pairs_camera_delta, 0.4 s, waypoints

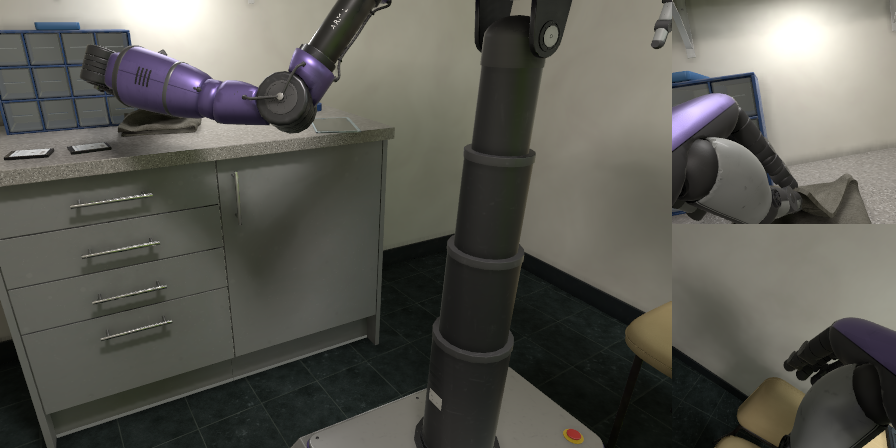R 846 -451 1158, 0 92 39, 89 -18 42, 168, tips 26 -19 216, 37 182 218, 7 183 219, -22 184 213, -49 181 180. L -553 -386 1463, 19 38 91, 51 75 -42, 0, tips 25 -70 218, 29 -93 220, 12 -79 110, -18 -75 98, -39 -73 89. Camera 1231, 0 -92 -39

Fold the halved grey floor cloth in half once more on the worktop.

R: position x=+0 y=+0 z=+0 rotation rx=+0.0 ry=+0.0 rz=+0.0 thumb thumb_x=+0 thumb_y=+0 thumb_z=+0 middle middle_x=+0 middle_y=+0 middle_z=+0 | L: position x=-17 y=-12 z=-1 rotation rx=-3.1 ry=-4.2 rz=-15.0 grip=+1 thumb thumb_x=+6 thumb_y=-38 thumb_z=-15 index index_x=+7 index_y=+36 index_z=-16 middle middle_x=+0 middle_y=+1 middle_z=+0 ring ring_x=+0 ring_y=+0 ring_z=+0 little little_x=+1 little_y=+1 little_z=+0
